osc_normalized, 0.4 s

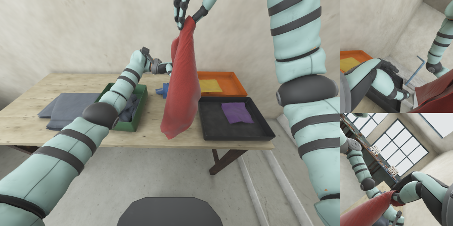R 473 -31 1261, -7 47 -88, -12 87 47, 0, tips 13 35 103, 18 44 105, 3 44 104. L 565 -55 1075, -80 -57 -18, -58 81 0, 52, tips 12 -7 105, 18 -71 105, 4 -72 105. Base. Head 0 40. Camera 165 0 1327, 64 0 -76, 0 -100 0

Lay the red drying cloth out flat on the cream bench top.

[0.000, -0.002, 0.000, 0.000, 0.000, 0.000, 1.00, 0.000, 0.000, 0.000, 0.000, 0.000, 0.000, 0.000, 0.000, 0.000, -0.050, -0.038, -0.127, 0.000, 0.000, 0.000, -0.30, 0.000, 0.000, 0.000, 0.000, 0.000, 0.000, 0.000, 0.000, 0.000, 0.000, 0.000, 0.000, 0.000, 0.000]
